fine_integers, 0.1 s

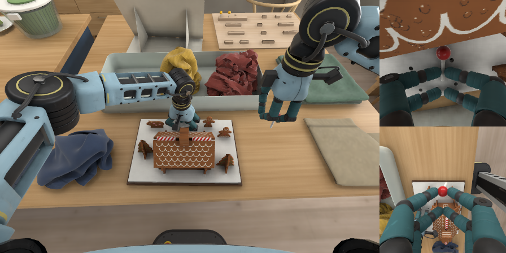R 399 -197 240, 0 0 -100, -100 0 0, 12, tips 19 -14 131, 19 15 131, -19 7 128, -19 -7 129. L 512 25 14, 0 0 -100, 23 97 0, 3, tips 19 9 109, 19 -10 109, -19 -10 109, -19 10 109. Base. Head 0 55. Camera 126 -1 577, 57 0 -82, 0 -100 0
39935,-19739,24037,-22217,22199,-49,1222,1864,-1390,13092,1857,1452,13051,-1857,693,12793,-1857,-684,12853,51173,2547,1419,3645,31190,-10,289,1855,944,10880,1857,-966,10895,-1857,-964,10880,-1857,956,10881,0,0,0,8,9611

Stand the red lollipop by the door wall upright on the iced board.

39936,-19737,24045,-22223,22204,-61,0,1864,-726,12868,1857,505,12688,-1857,483,12699,-1857,-495,12789,51270,2497,1286,3638,31193,-15,0,1855,557,10890,1857,-579,10898,-1857,-459,10882,-1857,451,10883,5,-1,0,1,9611
